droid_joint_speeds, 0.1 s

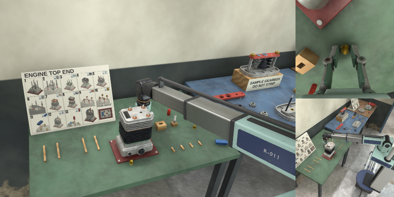R joints -13 78 195 196 0 -78 -131, 858 191 20, 0 0 -100, 58 81 0, 27. Torso joints 698. Base. Camera -109 606 850, 77 -35 -54, -36 -93 8

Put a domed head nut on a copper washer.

[0.00, -0.01, -0.005, -0.004, -0.01, 0.05, 0.00, 0.93, 0.000, 0.000, 0.000, 0.00]
